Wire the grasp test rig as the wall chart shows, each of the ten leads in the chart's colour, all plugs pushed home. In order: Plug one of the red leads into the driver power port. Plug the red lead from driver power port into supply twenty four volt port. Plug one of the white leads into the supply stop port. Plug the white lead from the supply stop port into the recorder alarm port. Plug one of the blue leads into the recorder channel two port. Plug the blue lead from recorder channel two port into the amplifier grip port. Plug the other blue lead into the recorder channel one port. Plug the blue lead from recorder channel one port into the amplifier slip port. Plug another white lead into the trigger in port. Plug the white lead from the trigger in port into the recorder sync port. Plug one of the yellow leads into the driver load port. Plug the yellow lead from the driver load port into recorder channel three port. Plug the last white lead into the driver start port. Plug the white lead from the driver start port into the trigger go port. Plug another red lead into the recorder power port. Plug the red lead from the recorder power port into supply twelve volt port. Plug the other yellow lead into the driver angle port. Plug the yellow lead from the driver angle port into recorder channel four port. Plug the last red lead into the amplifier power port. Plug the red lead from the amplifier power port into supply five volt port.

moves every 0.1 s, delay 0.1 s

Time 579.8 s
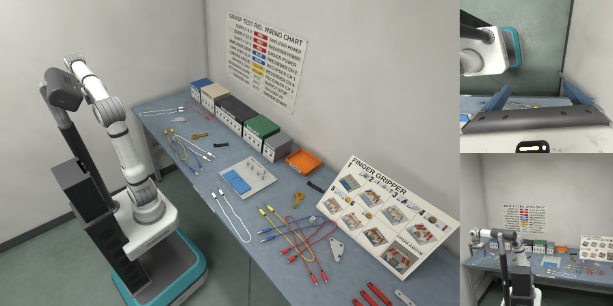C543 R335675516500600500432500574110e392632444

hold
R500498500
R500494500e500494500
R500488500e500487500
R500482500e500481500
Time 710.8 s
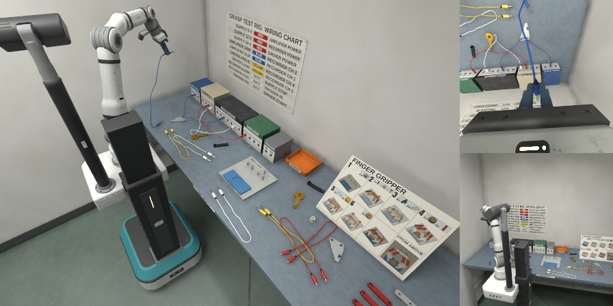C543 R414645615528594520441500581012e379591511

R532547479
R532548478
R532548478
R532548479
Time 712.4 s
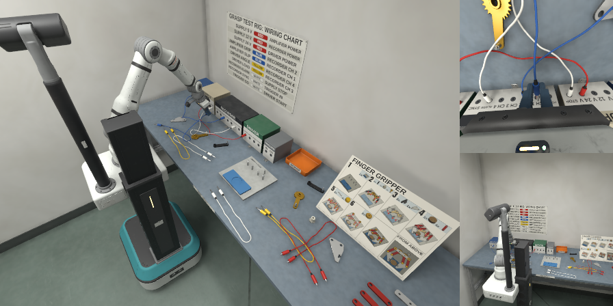C543 R472734588528594520442500581012e414609531

R508513506
R502504503
hold
hold
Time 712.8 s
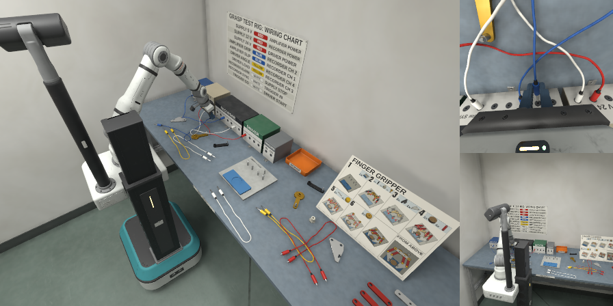C543 R477741591528594520442500581012e419615535

hold
R506501503
R511503506
R510503506
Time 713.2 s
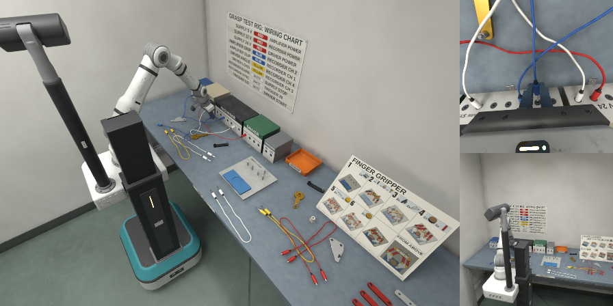C543 R477741591528594520442500581012e420615536

R506500505
R505499504
R507500504
R510500506
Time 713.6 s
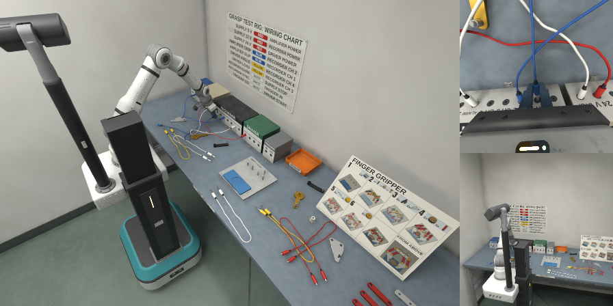C543 R481742594528594520442500581012e422617537

R513499509
R513499510
R513499510
R513499510
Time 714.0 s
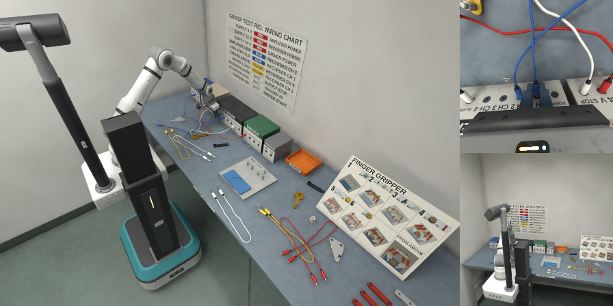C543 R485742596527594519442500581012e424620538

R514499511
R511499508
hold
hold
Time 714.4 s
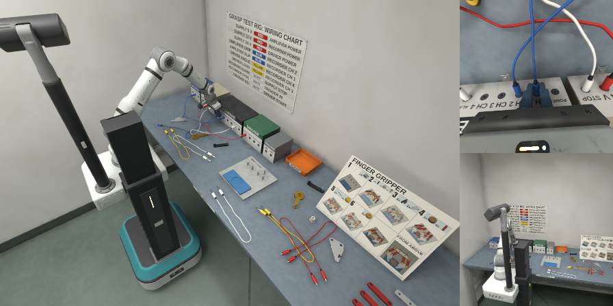C543 R487742598526595519442500581012e425622539

R506499505
R503499502
R500499500
R499499500
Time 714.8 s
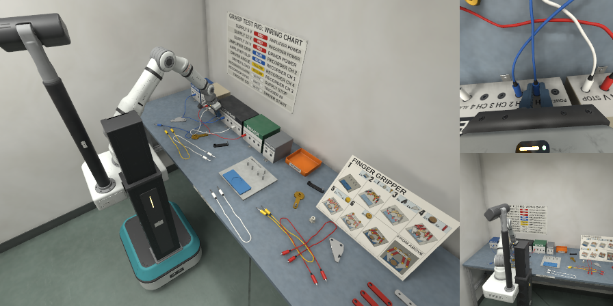C543 R487742598527594519442500581012e425622539

hold
hold
hold
hold
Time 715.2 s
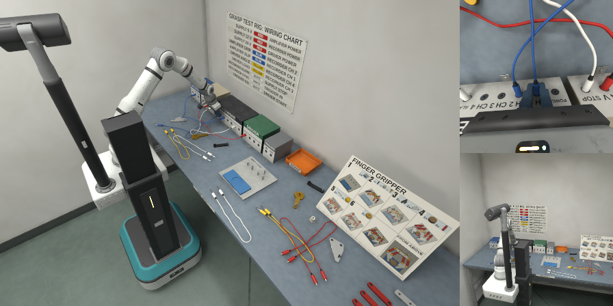C543 R487743598528594519442500581012e425621539

R499498500500500500515
hold
hold
R499499500501499499500
hold
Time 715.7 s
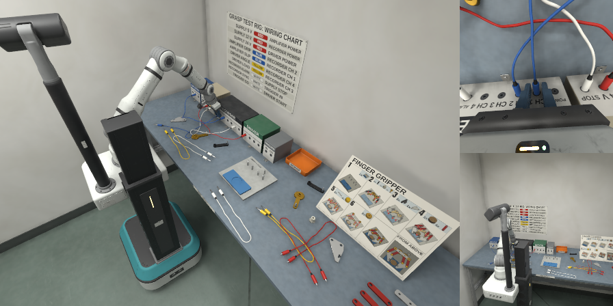C543 R487742598527594519442500581021e424621539

R500500499500500500500
hold
hold
hold
R493486496
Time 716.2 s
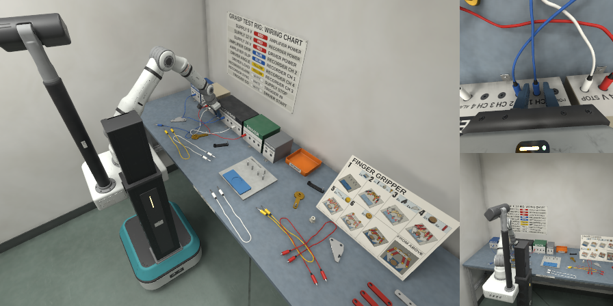C543 R487742598528594520441500581027e424621539

R484472491500498500500
R473466489500489500500
R466469490500480500500
R463475492500474500500
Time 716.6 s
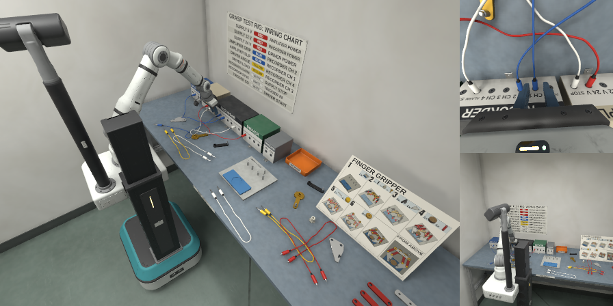C543 R480732595526594522436500577027e418613533

R461481494499471500500
R461486496499470500500
R460490497500470501500
R459494497500470501500
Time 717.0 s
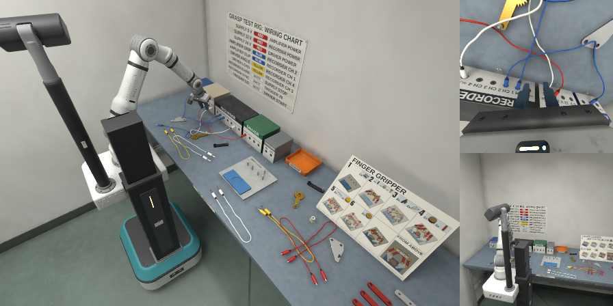C543 R463723592516594530410501544027e409603525

R458496497499470501500
R458499497499470500500
R458502496500470500500
R458504496500470501500
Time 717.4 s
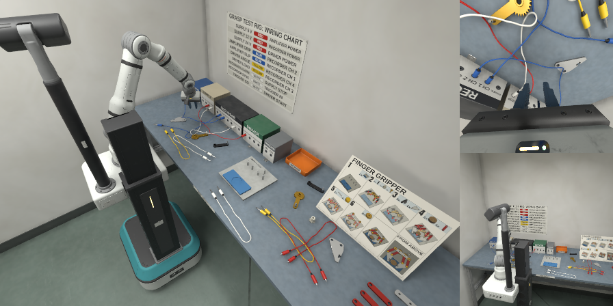C543 R447721591502594534400500506027e403599521

R459506496500470501500
R459508495500470501500
R459509495500470500500
R460511495499470500500
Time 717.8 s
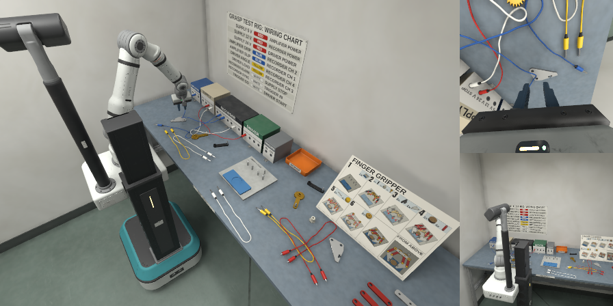C543 R429724590487594532408500461027e400598522

R461512495499470501500
R462513495500470501500
R462513495500470500500
R464514495500472500500
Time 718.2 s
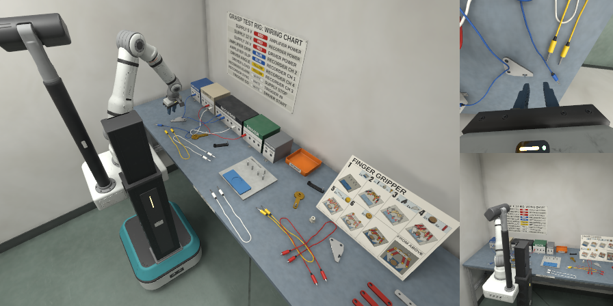C543 R409729587473594521439500421027e397600527

R466514495500475501500
R470512495500480501500
R475510496500486500500
R485506498500493500500
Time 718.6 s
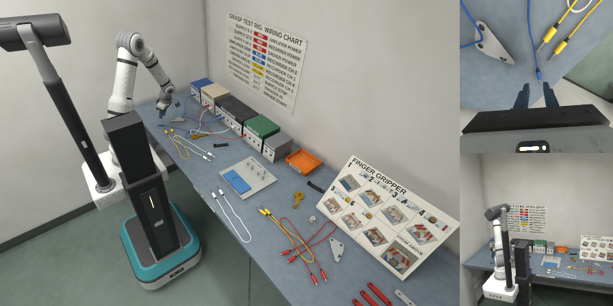C543 R394735585467594509473500404027e393602533

hold
hold
hold
hold
